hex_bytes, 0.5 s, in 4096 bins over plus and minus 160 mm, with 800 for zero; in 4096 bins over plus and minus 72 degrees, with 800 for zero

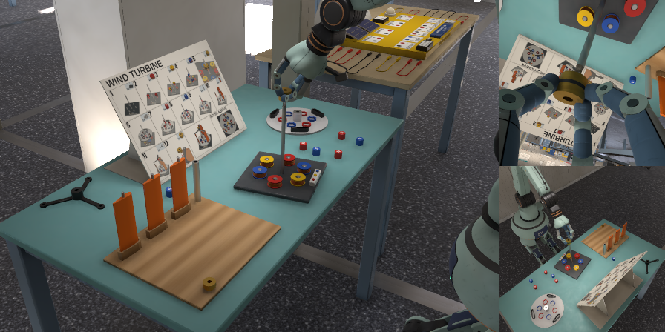R 81 463 1148, -44 84 32, -61 -2 -79, 19, tips 0 -34 151, 11 4 148, -5 4 147. Base. Camera 713, 0 50 86, 100 0 0

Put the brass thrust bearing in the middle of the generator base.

84D8058807EC7FD80DF80800800800800800800800800800800800800
